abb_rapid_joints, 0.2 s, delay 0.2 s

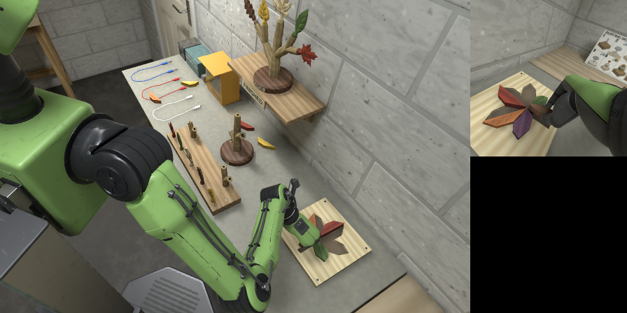R joints -16 40 100 -91 130, 316 -498 89, 24 -11 -96, -43 -90 0, 3, tips 15 34 125, 15 60 125, 7 44 63, -10 42 56. Torso joints 907. Base. Camera -156 -438 986, 60 24 -77, 37 -93 0
MoveAbsJ [-16.5,39.8,99.5,-90.5,129.7], vmax, fine, tool0;
g_MoveTo 3.4;
Set_thumb [14.9,33.7,124.5];
Set_index [15.5,60.3,125.3];
Set_middle [6.6,44.0,62.9];
Set_ring [-10.0,42.2,56.4];
Set_torso [907.1];
Set_base [0.0,0.0,0.0];

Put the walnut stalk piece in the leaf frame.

MoveAbsJ [-11.1,37.5,94.2,-96.5,134.5], vmax, fine, tool0;
g_MoveTo 0.0;
Set_thumb [16.0,46.5,120.4];
Set_index [17.2,49.3,121.4];
Set_middle [6.5,44.0,62.8];
Set_ring [-9.9,41.4,56.9];
Set_base [0.3,0.0,0.0];
